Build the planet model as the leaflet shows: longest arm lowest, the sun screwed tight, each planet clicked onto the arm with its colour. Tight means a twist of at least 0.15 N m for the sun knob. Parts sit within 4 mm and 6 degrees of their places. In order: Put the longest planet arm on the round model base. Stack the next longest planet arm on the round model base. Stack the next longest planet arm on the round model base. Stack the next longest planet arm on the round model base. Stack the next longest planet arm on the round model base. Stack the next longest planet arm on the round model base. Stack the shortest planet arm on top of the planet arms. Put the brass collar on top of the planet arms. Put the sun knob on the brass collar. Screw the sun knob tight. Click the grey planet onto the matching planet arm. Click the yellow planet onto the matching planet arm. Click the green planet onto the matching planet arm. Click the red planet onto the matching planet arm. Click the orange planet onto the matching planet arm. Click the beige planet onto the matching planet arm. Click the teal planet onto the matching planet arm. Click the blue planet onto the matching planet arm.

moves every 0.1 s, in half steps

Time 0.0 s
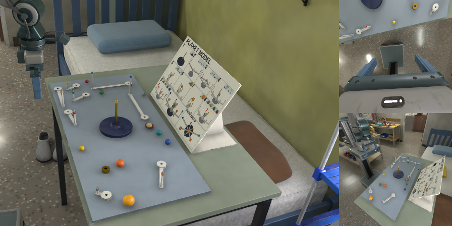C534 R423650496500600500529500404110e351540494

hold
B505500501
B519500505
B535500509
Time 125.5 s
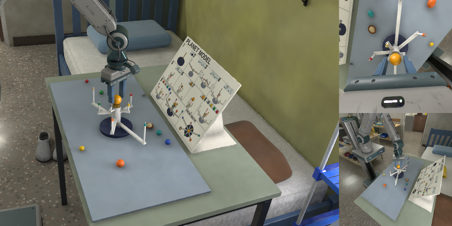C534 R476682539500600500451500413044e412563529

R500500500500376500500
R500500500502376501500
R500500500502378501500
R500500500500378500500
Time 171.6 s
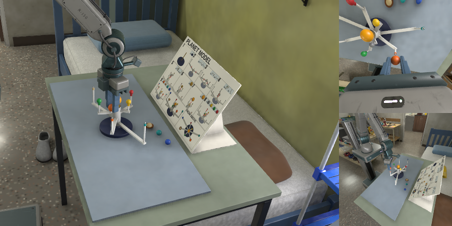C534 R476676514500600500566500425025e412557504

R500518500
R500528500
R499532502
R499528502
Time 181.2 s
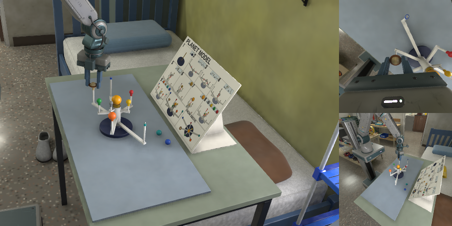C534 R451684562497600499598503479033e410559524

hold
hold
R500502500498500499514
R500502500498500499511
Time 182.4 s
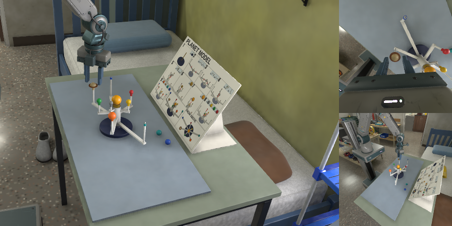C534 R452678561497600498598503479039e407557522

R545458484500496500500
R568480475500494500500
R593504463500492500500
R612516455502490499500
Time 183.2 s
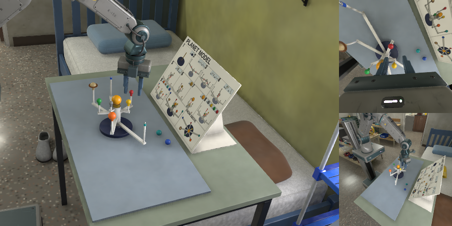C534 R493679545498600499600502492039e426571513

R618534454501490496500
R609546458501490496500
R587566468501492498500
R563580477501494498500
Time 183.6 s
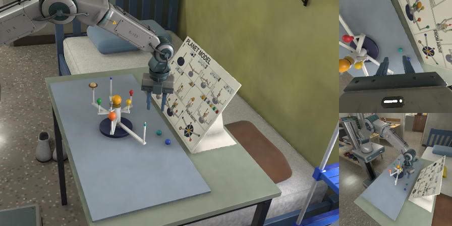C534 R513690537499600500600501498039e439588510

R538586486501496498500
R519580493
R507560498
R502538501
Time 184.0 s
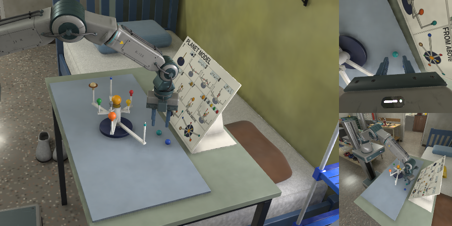C534 R517704535499600500600501499039e444602510

R500516500
R500506500
hold
R499502502
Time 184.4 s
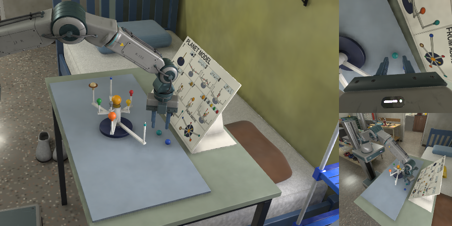C534 R517706535500600500600500499039e445603510

hold
hold
hold
R500506500
R498514499
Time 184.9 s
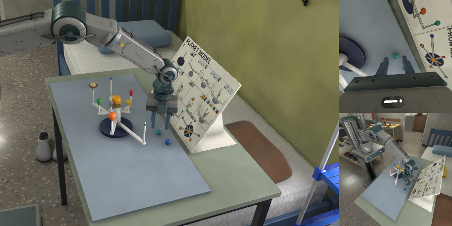C534 R517707535500600500600500499039e445603511

R498526499
R498532499
R500530500
R500520500
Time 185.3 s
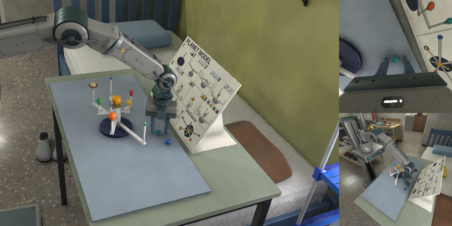C534 R517713535500600500600500499039e446607511

R500510500
hold
hold
R500500500500500500461
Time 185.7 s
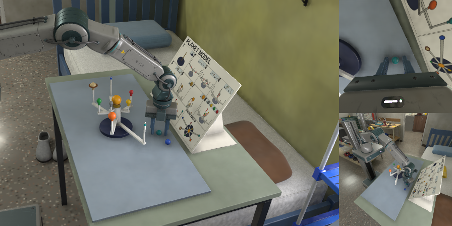C534 R517713535500600500600500499038e446608511

hold
hold
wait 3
R498490499
R499478498
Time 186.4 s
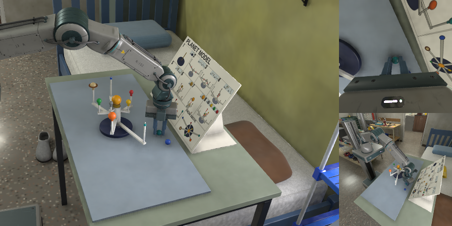C534 R516713535500600500600500499019e446607511

R495456490
R489440480
R479424458
R470416441
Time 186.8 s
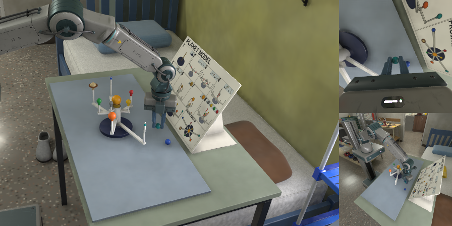C534 R514702531500600500600500499019e443597508

R465410431
R465410431
R469420438
R474434448
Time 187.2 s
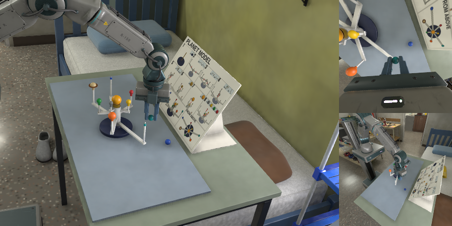C534 R507684517500600500600500499019e434580498

R480456463
R485474473
R492496485
R498508493
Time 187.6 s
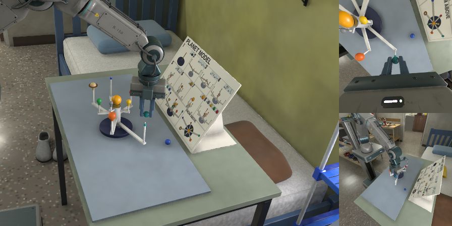C534 R504678511500600500600500499019e430575495

R499512498
R500506500
R500502500
hold
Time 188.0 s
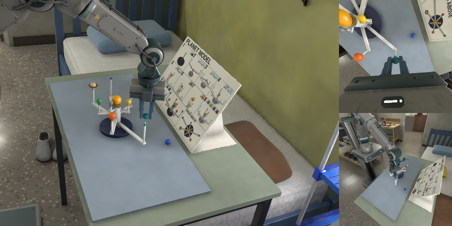C534 R504679511500600500600500499019e430575495

hold
hold
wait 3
R497506495
R497512491
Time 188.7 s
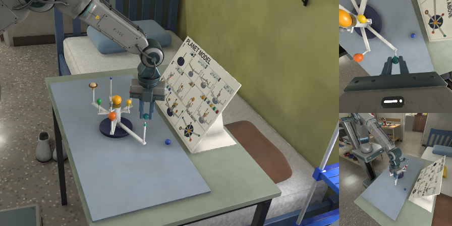C534 R504680511500600500600500499019e430575495

R497516491
R499516498
R500514500
R499510502
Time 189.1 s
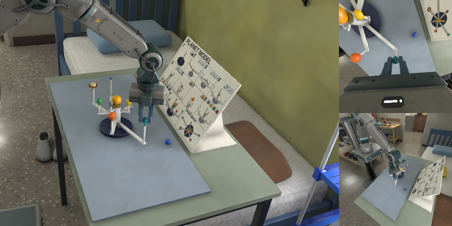C534 R504683510500600500600500499019e431577494

R500506500
hold
hold
R500502500500500500515
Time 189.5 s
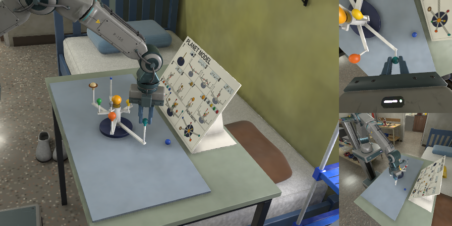C534 R504684510500600500600500499019e431577494

R500502500500500500512
hold
hold
R500498500
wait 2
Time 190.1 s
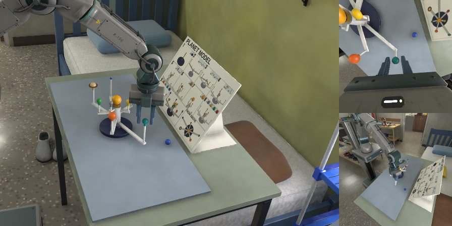C534 R504684510500600500600500499031e432577494

hold
R500490500
R502478501500500500508
R510466507
R523462515
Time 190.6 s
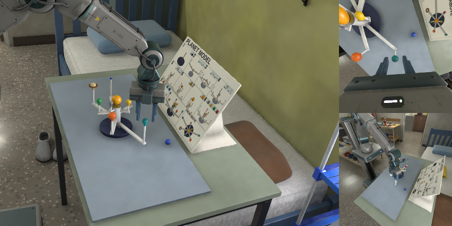C534 R504680510500600500600500499039e431576495

R548472529
R567488539
R580510545
R576526544
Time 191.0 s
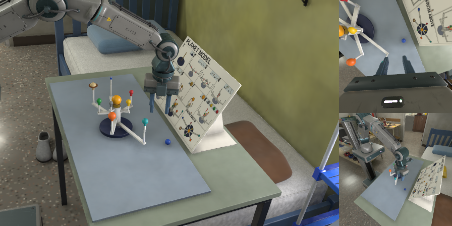C534 R517677517500600500600500499039e437585499

R557550534
R537570522
R519580508
R506582502
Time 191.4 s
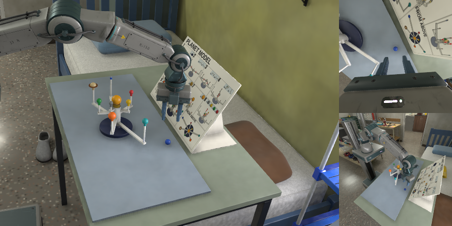C534 R525689522499600500600501499039e445601504

R500578500
R499572502
R500552500
R498532499
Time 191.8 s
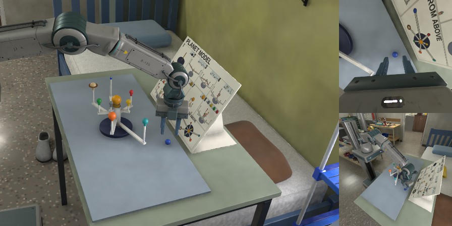C534 R525704523500600500600500499039e447609505

R500516500
R500508500
hold
hold
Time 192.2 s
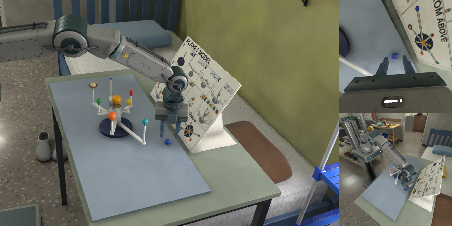C534 R525706523500600500600500499039e448610505

hold
hold
R500506500
R498514499
R498526499
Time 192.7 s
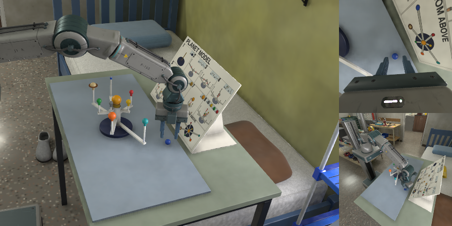C534 R525707522500600500600500499039e448611505

R498534499
R498530499
R498520499
R498510499
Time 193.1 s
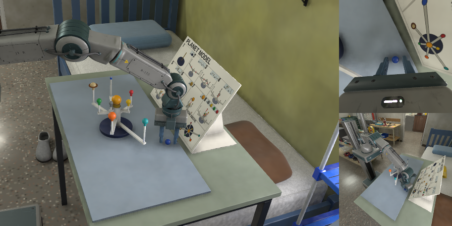C534 R525713522500600500600500499039e448614505

hold
hold
R501500498500500500461
hold
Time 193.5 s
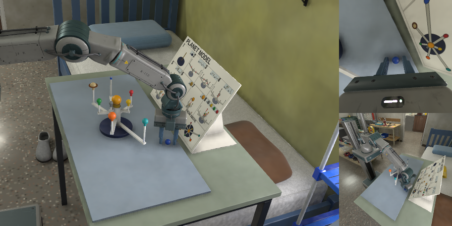C534 R525713522500600500600500499024e449614505

R500500500
hold
hold
hold
R500488500
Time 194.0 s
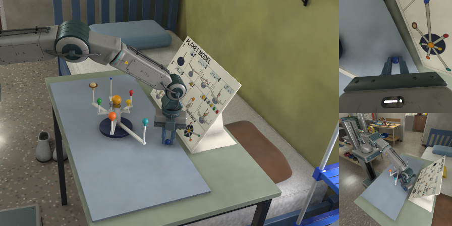C534 R525713522500600500600500499019e449615505

R500472500
R500446500
R498424501
R493408508
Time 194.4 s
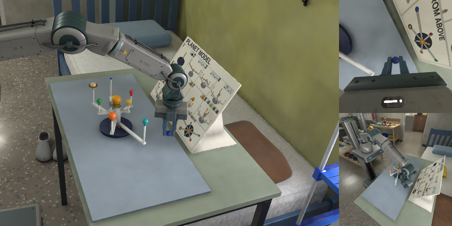C534 R525701522500600500600500499019e447608504

R482402518
R466406536
R446416553
R428438572
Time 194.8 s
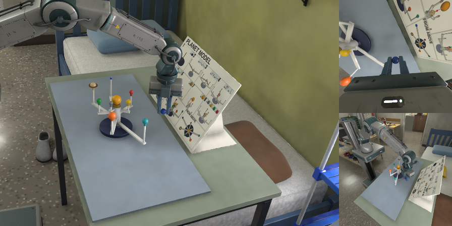C534 R517683531501600500600499499019e441591506

R416458585
R409476594
R406482597
R405486599
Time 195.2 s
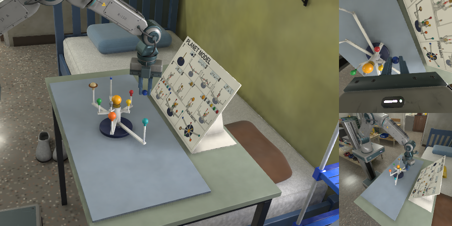C534 R498678550500600500600500499019e431577514

R403484598
R403486598
R406486597
R409486592
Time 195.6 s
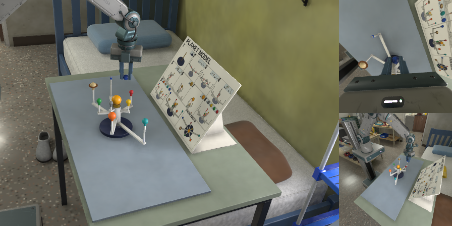C534 R479675570500600500600500499019e421569524

R416488585
R431492569
R449500551
R472510529
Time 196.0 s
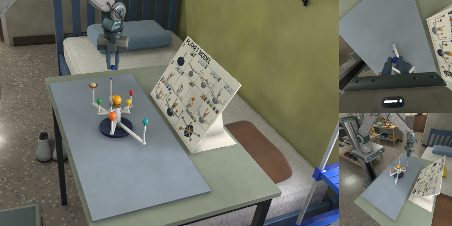C534 R466674583500600500600500499019e415566531

R488518513
R497516503
hold
R500502500
hold
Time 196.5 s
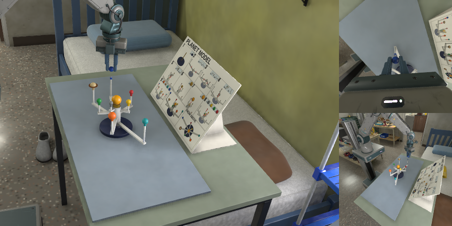C534 R465677584500600500600500499019e415567532

hold
hold
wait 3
R499512498
R499522498
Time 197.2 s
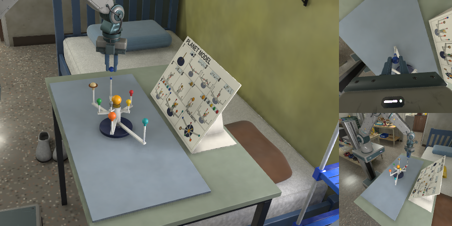C534 R465678584500600500600500499019e416567533

R498528499
R500524500
R500520500
R501514498
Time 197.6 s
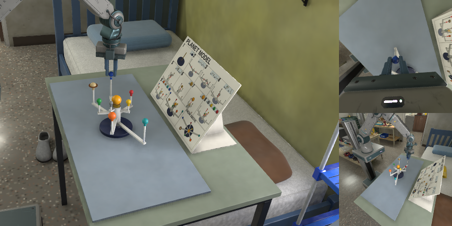C534 R465683584500600500600500499019e417570534

R500508500
hold
hold
R500502500500500500514
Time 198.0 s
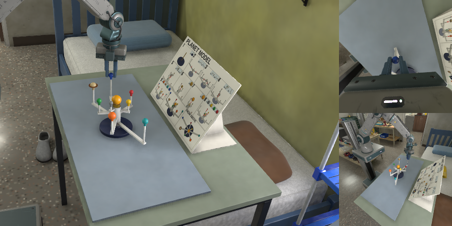C534 R465684584500600500600500499022e418570534

R500502500500500500512
hold
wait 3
R500488500
R500472500
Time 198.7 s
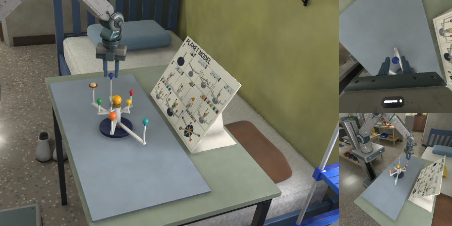C534 R465683584500600500600500499031e417570534

R499448498
R494430494500500500540
R481418486500500500540
R466418475500500500540
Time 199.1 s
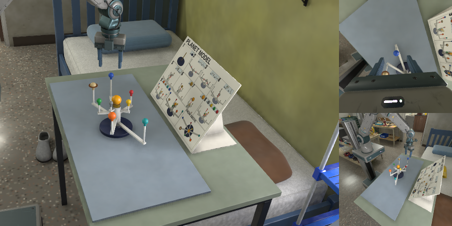C534 R463670583500600500600500499071e412563530

R454428465500500500539
R451440460
R461458469
R476474482
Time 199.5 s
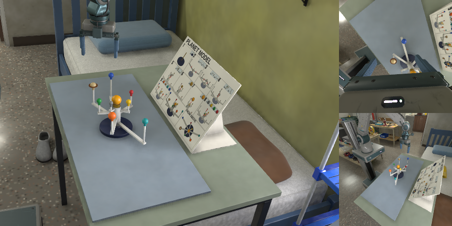C534 R454658576501600500600499499110e401553523

R490490493
R497498497
hold
hold
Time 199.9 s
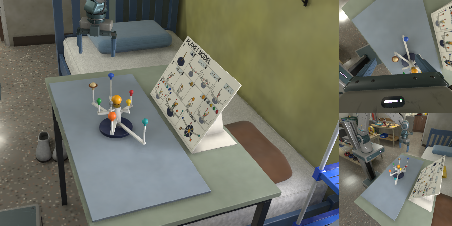C534 R453656575500600500600500499110e399552522

hold
hold
hold
hold
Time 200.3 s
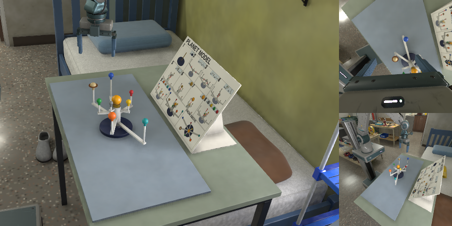C534 R453656575500600500600500499110e399552522

hold
hold
hold
hold
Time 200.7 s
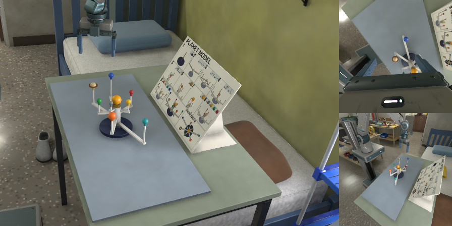C534 R453656575500600500600500499110e399552522

done
